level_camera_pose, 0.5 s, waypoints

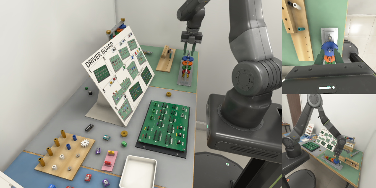R 281 482 1001, 0 100 0, 98 0 -18, 32. Camera 1372, 0 62 79, 100 -1 0
R570620500500600500598500482032

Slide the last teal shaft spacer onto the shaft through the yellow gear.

R557610515500600500590500543022
